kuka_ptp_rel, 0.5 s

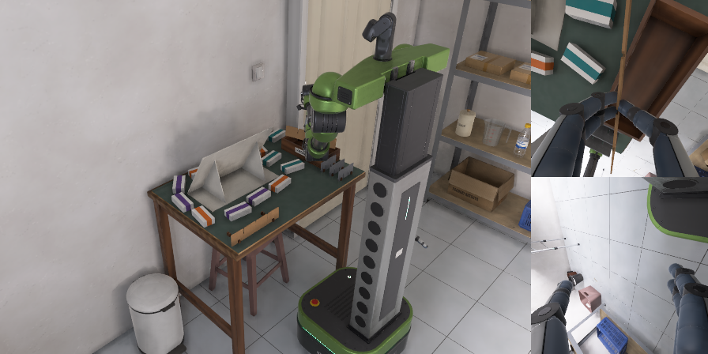R joints -17 -20 45 3 -106 2, -98 -267 542, -64 -17 -75, 73 18 -66, 126, tips 0 -75 146, 12 74 147, -12 74 147. L joints -41 35 84 12 -90 155, 529 -180 971, -3 16 -99, 37 -92 -16, 0, tips 0 5 144, 12 -9 146, -12 -9 146. Torso joints 612. Base. Camera -975 1472 2168, 62 -56 -55, -67 -74 0

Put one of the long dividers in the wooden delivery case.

R: PTP_REL {A1 -0.08, A2 -0.04, A3 0.07, A4 0.08, A5 -0.01, A6 0.07}
L: PTP_REL {A1 -0.80, A2 4.92, A3 -12.02, A4 1.93, A5 7.17, A6 -5.69}
